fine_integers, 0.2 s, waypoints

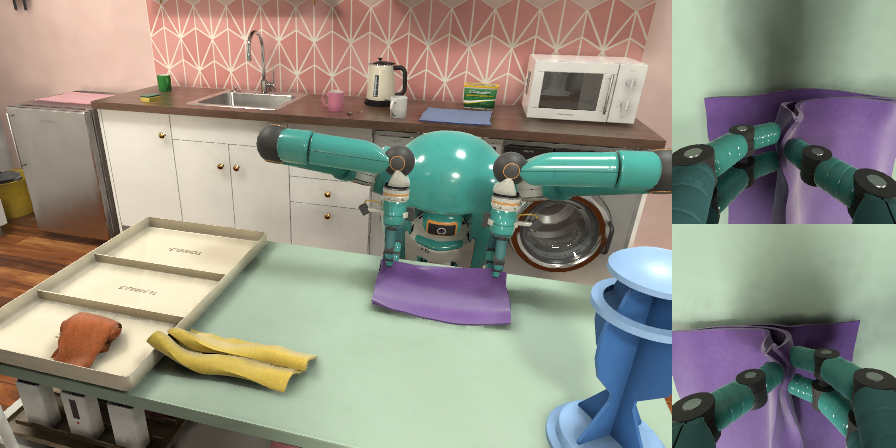R 412 -98 857, 15 0 -99, -99 -4 -15, 1, tips 0 -9 143, 12 11 146, -12 9 145. L 395 141 856, 15 0 -99, 99 4 15, 1, tips 0 8 143, 12 -10 145, -12 -10 145. Base. Camera 1436 46 1408, -88 -24 -41, -27 96 1
41164,-9778,85659,-21891,20976,-1723,134,0,-865,14328,1152,1069,14566,-1151,890,14530,39488,14149,85634,20946,21821,1609,101,0,838,14281,1151,-995,14499,-1151,-952,14456,0,0,0

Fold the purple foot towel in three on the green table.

40153,-9857,84857,-22037,20942,-1566,0,0,1097,13256,1152,-754,13768,-1152,-712,13794,38063,14115,84819,20924,21973,1500,0,0,-983,13217,1152,686,13704,-1151,560,13729,-4,-9,1
